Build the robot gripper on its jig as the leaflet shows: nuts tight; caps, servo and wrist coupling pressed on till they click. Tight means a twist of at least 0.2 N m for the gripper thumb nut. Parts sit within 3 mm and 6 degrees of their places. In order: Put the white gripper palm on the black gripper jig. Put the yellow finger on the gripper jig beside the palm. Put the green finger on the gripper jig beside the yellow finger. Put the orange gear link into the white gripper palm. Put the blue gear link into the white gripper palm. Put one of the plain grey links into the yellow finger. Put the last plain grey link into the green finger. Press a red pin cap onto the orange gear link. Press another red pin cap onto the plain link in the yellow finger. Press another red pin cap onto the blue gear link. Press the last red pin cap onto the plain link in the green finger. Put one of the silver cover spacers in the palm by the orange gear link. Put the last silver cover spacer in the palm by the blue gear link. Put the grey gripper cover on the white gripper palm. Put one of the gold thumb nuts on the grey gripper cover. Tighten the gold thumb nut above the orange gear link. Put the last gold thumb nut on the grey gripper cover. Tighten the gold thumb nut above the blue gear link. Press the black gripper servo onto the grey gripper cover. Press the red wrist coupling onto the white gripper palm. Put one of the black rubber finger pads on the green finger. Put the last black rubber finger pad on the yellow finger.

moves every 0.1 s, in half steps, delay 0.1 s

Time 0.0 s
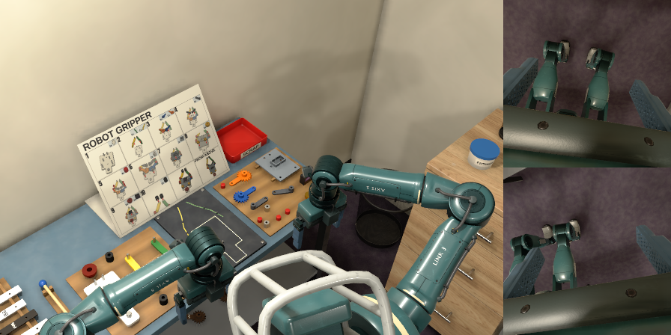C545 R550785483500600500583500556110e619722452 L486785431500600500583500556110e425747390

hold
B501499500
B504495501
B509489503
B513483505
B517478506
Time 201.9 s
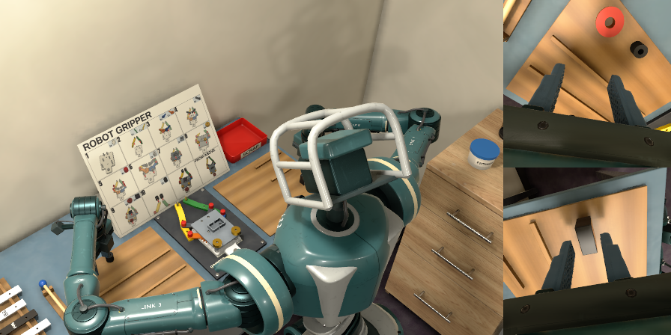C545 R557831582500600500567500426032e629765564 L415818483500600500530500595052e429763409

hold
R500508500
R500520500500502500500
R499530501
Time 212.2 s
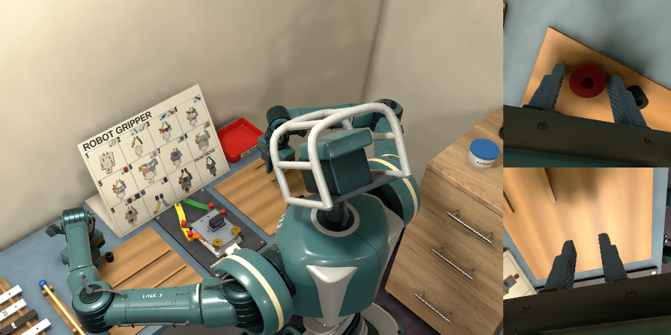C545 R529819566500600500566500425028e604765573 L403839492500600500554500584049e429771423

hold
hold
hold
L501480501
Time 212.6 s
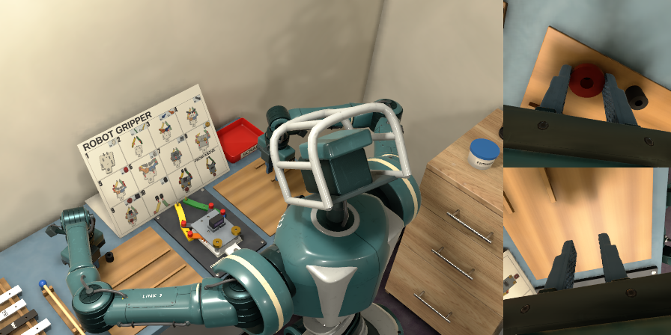C545 R529819566500600500566500425028e604765573 L403839492500600500554500584038e429771423

L507460502500500500490
L532442505
L561438509
L589454516
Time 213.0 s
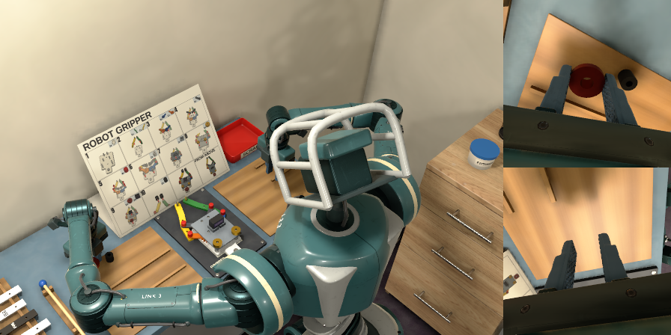C545 R529819566500600500566500425028e604765573 L408830492500600500554500584038e429769421

L604476517
L614492519
L615492518
L611492516
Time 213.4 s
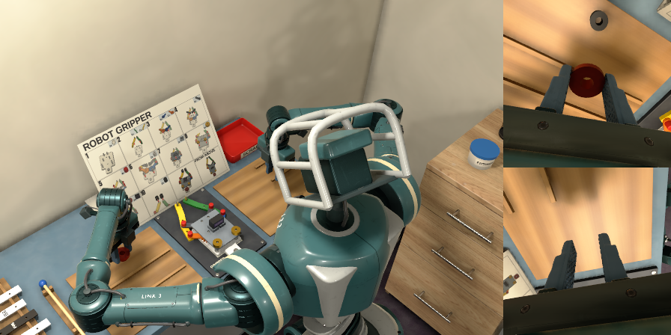C545 R529819566500600500566500425028e604765573 L429825496499600500554500584038e429767421

L607492518e500496530
L607494520
L610494523
L610492523
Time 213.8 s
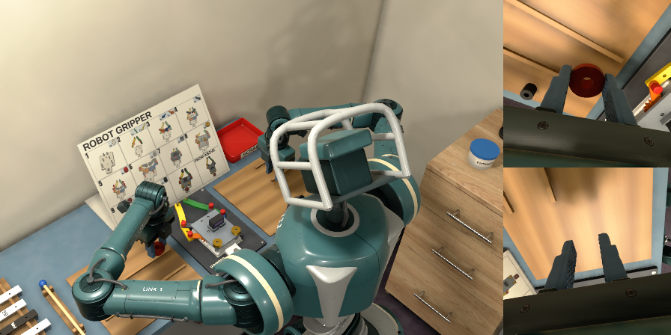C545 R529819566500600500566500425028e604765573 L452824500500600500554500584038e429767427

L611490522
L611490522
L611492522
L611494519
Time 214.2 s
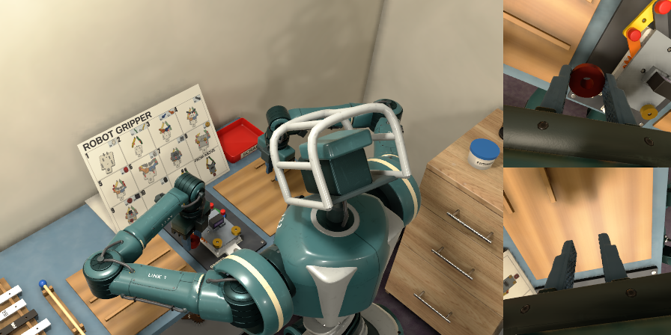C545 R529819566500600500566500425028e604765573 L475822505500600500554500584038e432768441

L607498518
L600518516
L586538513
L554548507
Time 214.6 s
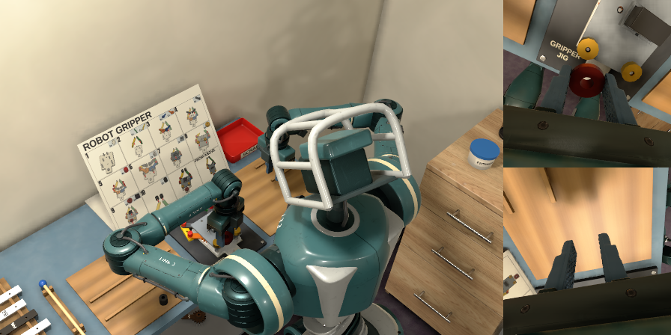C545 R529819566500600500566500425028e604765573 L497824509500600500554500584038e439771458

L521546502
L501530499
hold
hold
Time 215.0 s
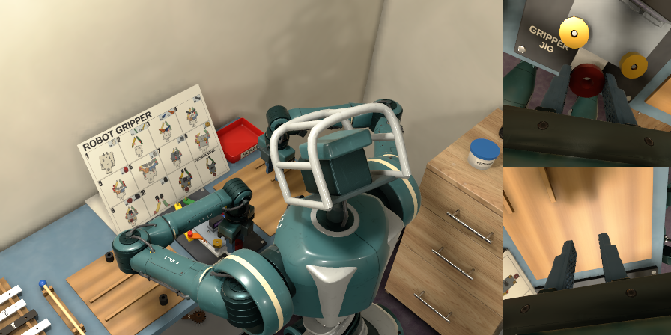C545 R529819566500600500566500425028e604765573 L502832509500600500554500584038e443776462

hold
L500500500
L501504499
L501512499
L500518500
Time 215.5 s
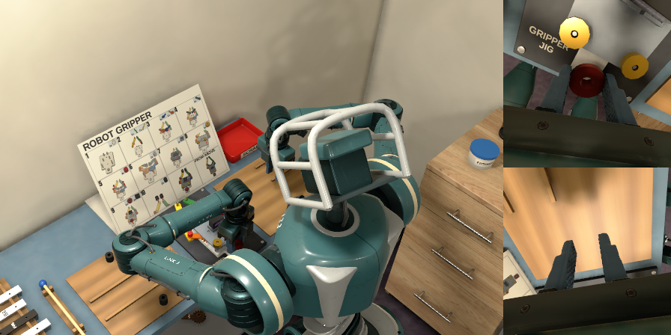C545 R529819566500600500566500425028e604765573 L502832509500600500554500584038e443776462

L500514500
hold
hold
L500502500500500500514
L500502500500500500511
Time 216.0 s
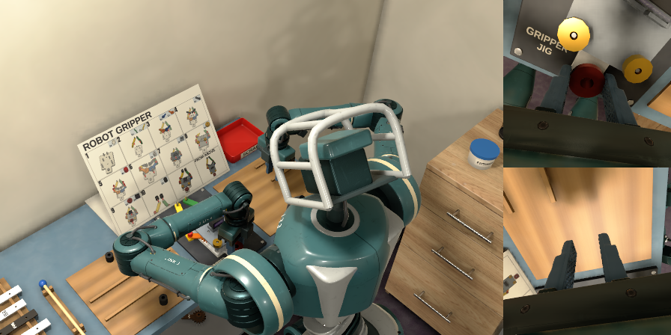C545 R529819566500600500566500425028e604765573 L502834509500600500554500584038e443777462

hold
hold
L500492500
L500478500
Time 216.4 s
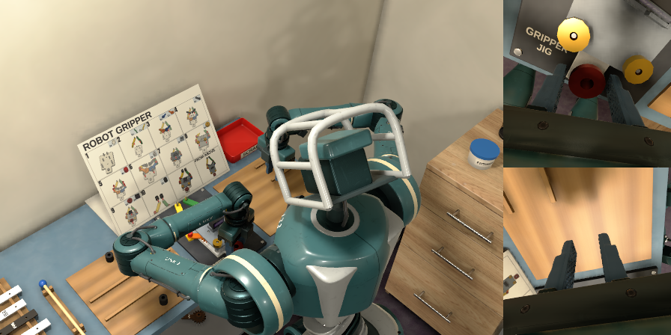C545 R529819566500600500566500425028e604765573 L502834509500600500554500584049e443777462

L500472500
L500480500
L500490500
hold
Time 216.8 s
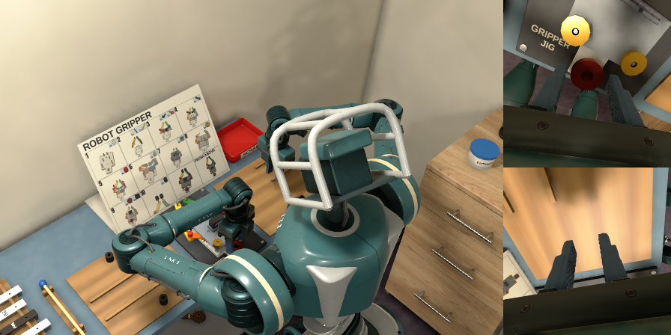C545 R529819566500600500566500425028e604765573 L502830509500600500554500584049e443775462

hold
L500500500500500500476
hold
hold
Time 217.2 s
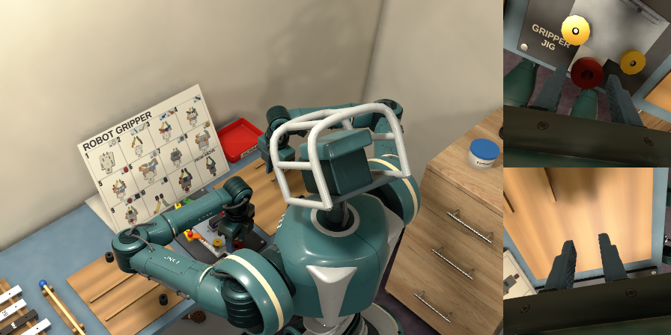C545 R529819566500600500566500425028e604765573 L502830509500600500554500584043e443775462

hold
hold
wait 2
L500508500
L500518500
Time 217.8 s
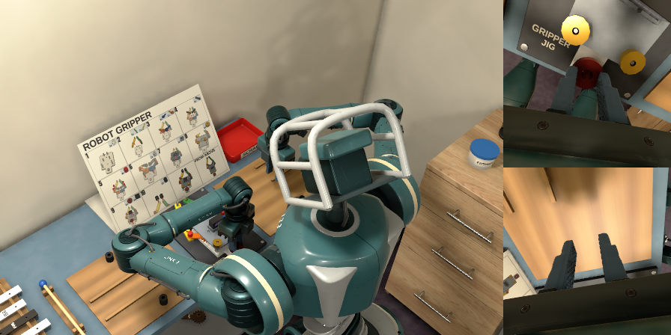C545 R529819566500600500566500425028e604765573 L502830509500600500554500584025e443775462

L500532500
L500538500
L500534500
hold
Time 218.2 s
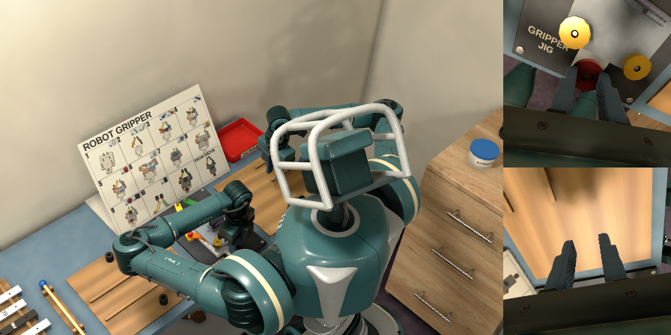C545 R529819566500600500566500425028e604765573 L502833509500600501554500584025e443777462

hold
hold
L500510500
L500496500500500500526
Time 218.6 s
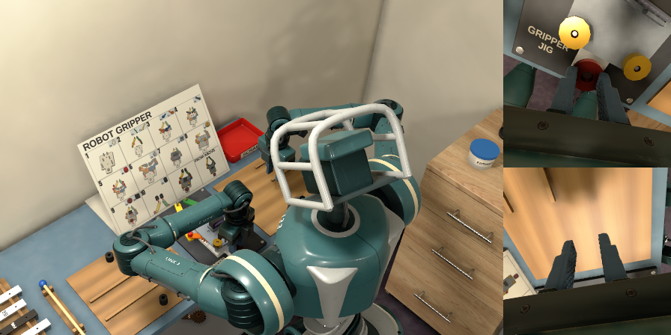C545 R529819566500600500566500425028e604765573 L502833509500600500554500584025e443777462

L500494500
L501494499500500500500
hold
hold
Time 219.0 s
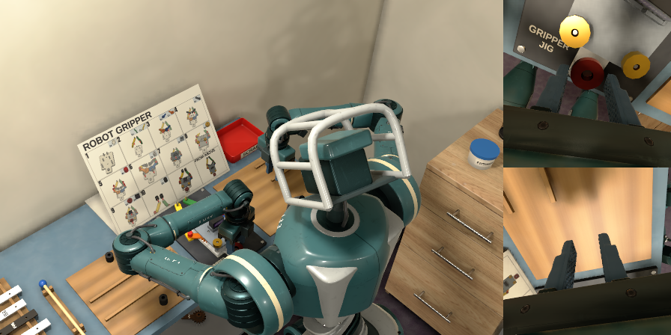C545 R529819566500600500566500425028e604765573 L502832509500600500554500584048e443776462

hold
L500502500
L500516500
L499528501
L500522500
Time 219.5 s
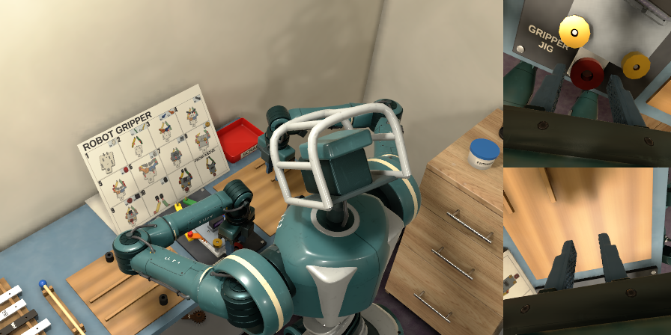C545 R529819566500600500566500425028e604765573 L502833509500600500554500584051e443777462

L500508500
hold
L500500500500500500480
hold
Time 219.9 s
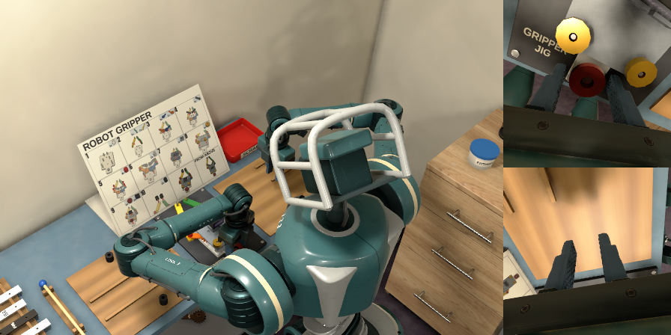C545 R529819566500600500566500425028e604765573 L502836509500600500554500584051e443778462

hold
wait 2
L500498500
L500496500500500500490
hold
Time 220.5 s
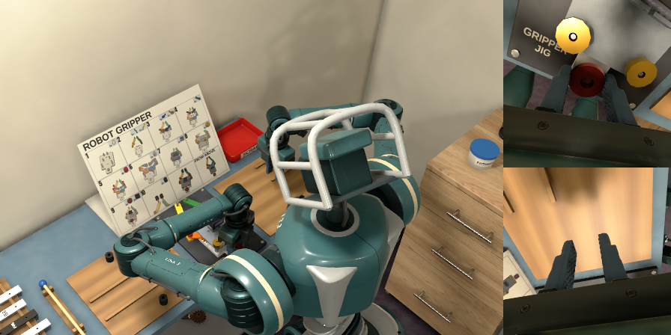C545 R529819566500600500566500425028e604765573 L502836509500600500554500584038e443778462

hold
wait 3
L500500500
L500504500501500501514
L500504500501500501511
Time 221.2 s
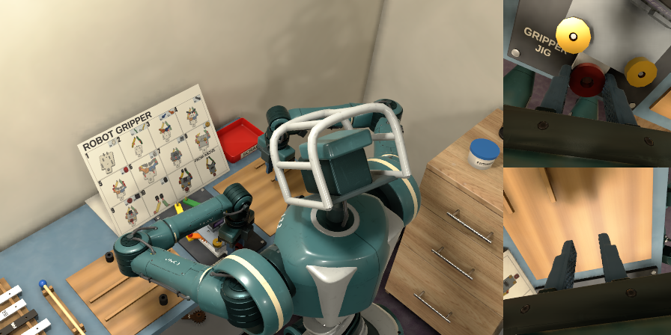C545 R529819566500600500566500425028e604765573 L502836509500600500554500584038e443778462

hold
hold
L500498500
L500482500
L496460498
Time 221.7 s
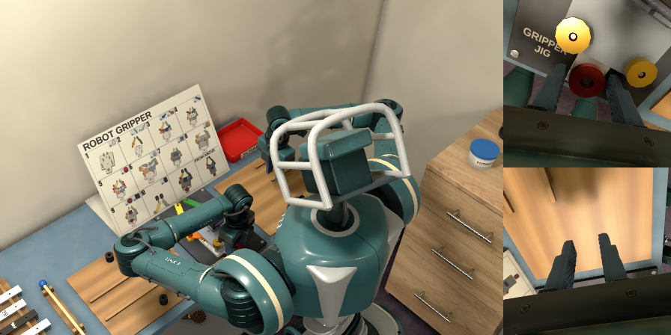C545 R529819566500600500566500425028e604765573 L502836509499600501554500584049e443778462

L483438488
L467428473500500500496
L443446454
L424476437500500500497
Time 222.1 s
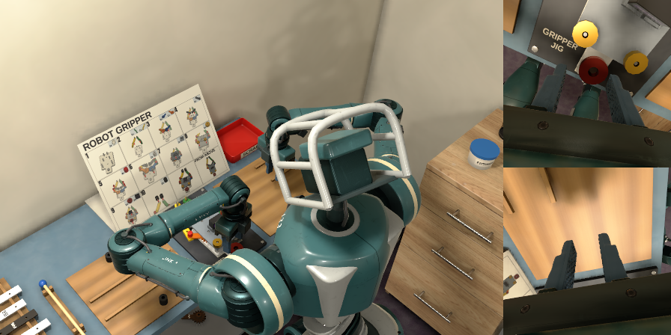C545 R529819566500600500566500425028e604765573 L499825506499600501554500584045e440772459

L413496428
L413502428499500499497
L413502431
L413500434497500500497
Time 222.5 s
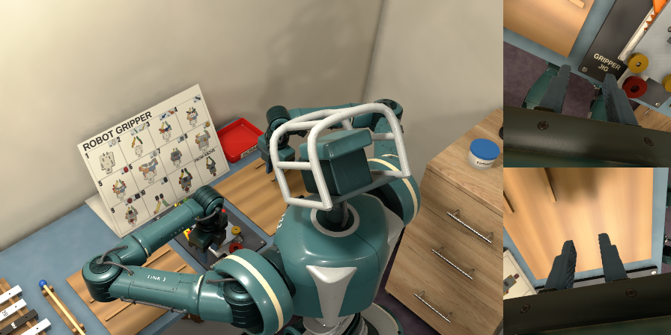C545 R529819566500600500566500425028e604765573 L482822492500600501554499584039e431769436

L412500432
L416504431
L423522435
L432542445
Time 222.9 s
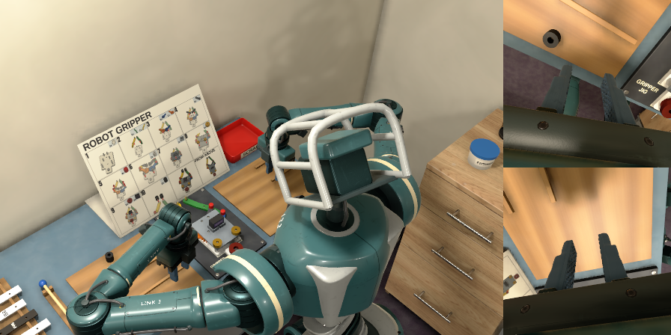C545 R529819566500600500566500425028e604765573 L464822478500600500554499584036e429766411

L457552466
L485548487500500500503
L500530500
L501512501499500501495
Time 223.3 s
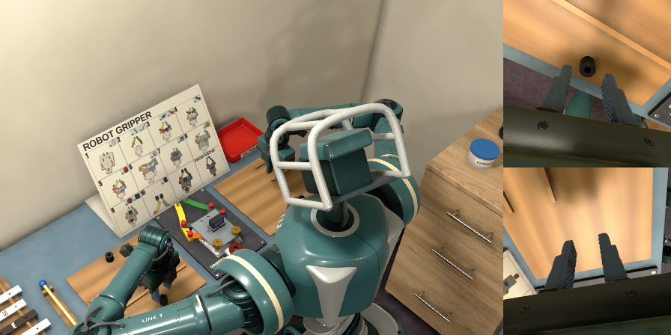C545 R529819566500600500566500425028e604765573 L455831470500600500554499584039e432768399

hold
L500500500500500500500
hold
hold
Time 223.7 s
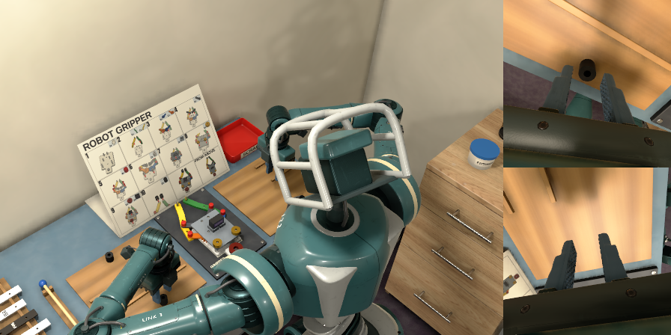C545 R529819566500600500566500425028e604765573 L455833470500600500554500584034e432768399

L500512500e499496501
L500524500
L500530500
L501530499
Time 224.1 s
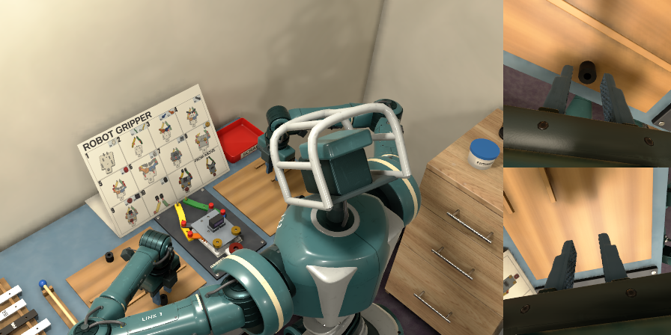C545 R529819566500600500566500425028e604765573 L455835470500600500554500584034e432768400

L501518499
L500508500
hold
L500500500500500500478
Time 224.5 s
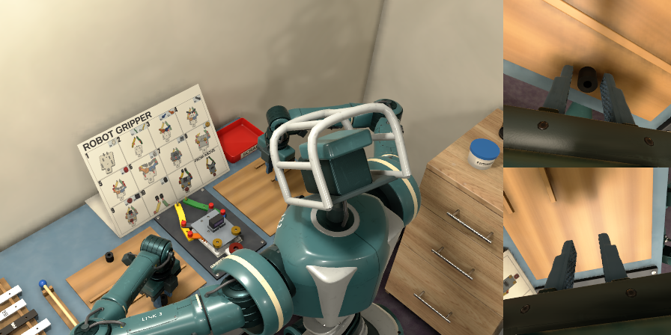C545 R529819566500600500566500425028e604765573 L455839470500600500554500584034e432770400

hold
hold
hold
hold
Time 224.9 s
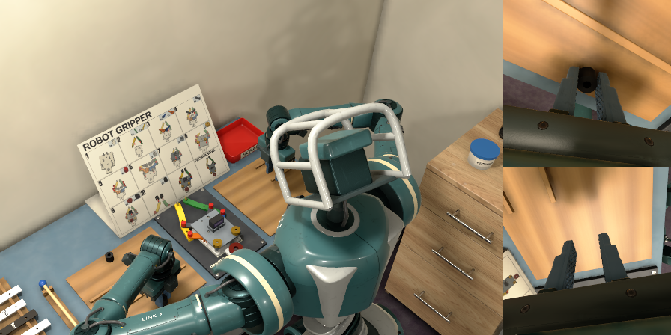C545 R529819566500600500566500425028e604765573 L455839470500600500554500584021e432770400

hold
L500482500
L498460504
L501440521500498500500
L506434544500494500500
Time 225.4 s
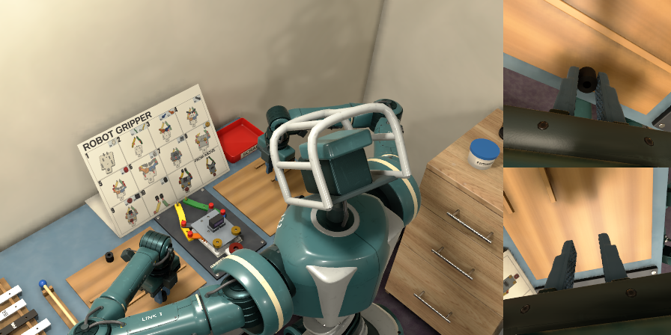C545 R529819566500600500566500425028e604765573 L455834471500600500554500584021e432768400

L509454574500492500500
L511480597500490500500
L511494608500488500500
L511496608500486500500
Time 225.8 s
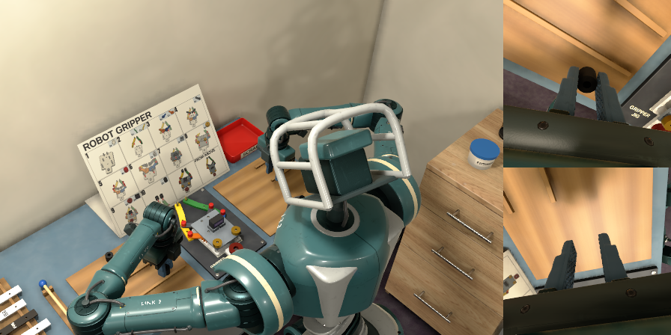C545 R529819566500600500566500425028e604765573 L456826487500600500548500588021e429768414

L512498607501484501500e509502604
L511500605501484501500e518500604
L511500605501484501500e524500598
L512500607503484500500
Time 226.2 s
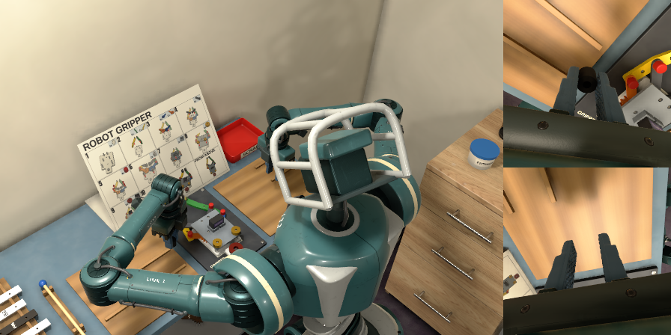C545 R529819566500600500566500425028e604765573 L459825510500600499538501592021e431769437

L514498608503484500500
L512498607501484501500
L511500608501486501500
L512502609501486501500
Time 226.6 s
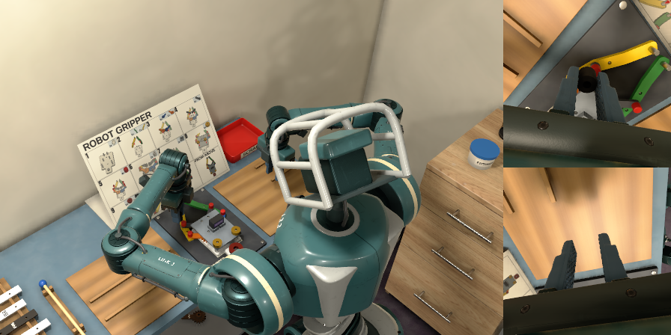C545 R529819566500600500566500425028e604765573 L461825532500600499527501596021e439769458

L511504608501488501500
L510510601501490501500
L506518574503492500500
L504524545
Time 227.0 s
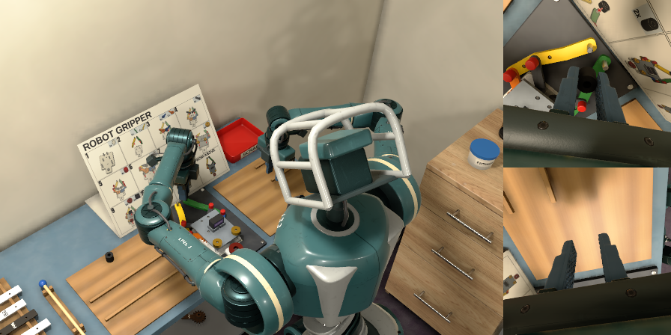C545 R529819566500600500566500425028e604765573 L464826553501600499519501598021e454768477

L499518520501498501500
hold
hold
hold
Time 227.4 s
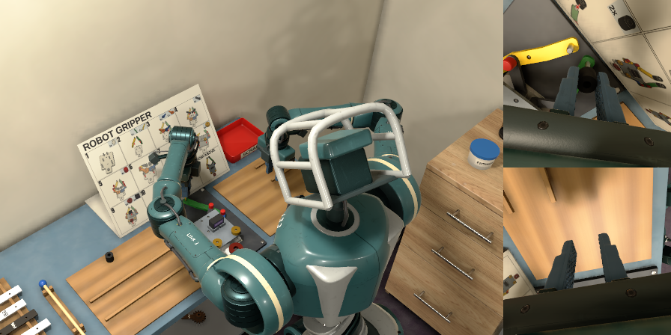C545 R529819566500600500566500425028e604765573 L464829557500600500518500598021e461769483

L497506500
L499512501501500501500
L500516500
L500516500
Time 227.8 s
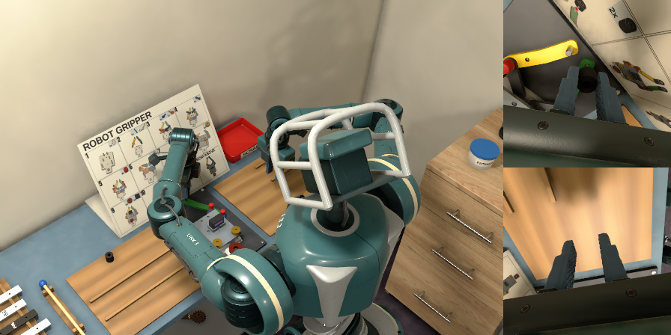C545 R529819566500600500566500425028e604765573 L464831558500600500518500598021e461770482

hold
hold
hold
L500506500
L500514500
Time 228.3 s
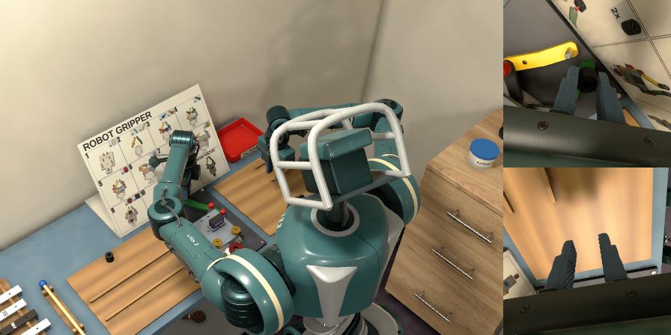C545 R529819566500600500566500425028e604765573 L464832557499600500518500598021e461771482

L500520500
L500520500
hold
L500504500
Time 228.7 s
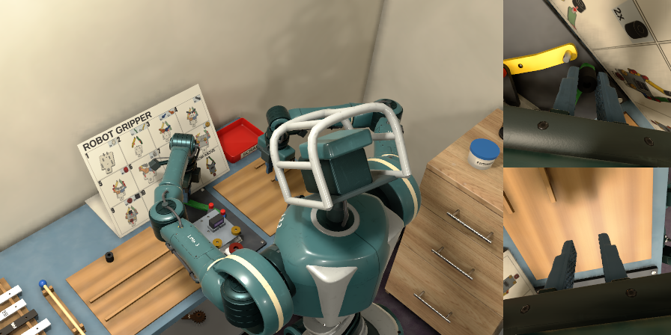C545 R529819566500600500566500425028e604765573 L464836558500600500518500598021e462772483

hold
hold
L500500500500500500514
L500500500499500499509
hold
